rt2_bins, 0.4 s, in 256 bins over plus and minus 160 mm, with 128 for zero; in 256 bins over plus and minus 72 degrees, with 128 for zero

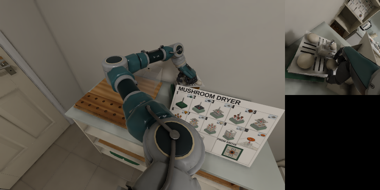R 38 -677 176, 0 1 -100, -100 -5 0, 22, tips 17 21 107, 17 71 108, 6 44 66, -10 42 59, -22 41 53. Base. Head -68 45. Camera 83 -82 614, 26 -65 -71, -93 -37 0

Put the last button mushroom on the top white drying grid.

0 133 127 128 128 128 128 237 128 130 127 128 127 128 128 128 127 127 129 126 128 128 128 128 128 128 128 128
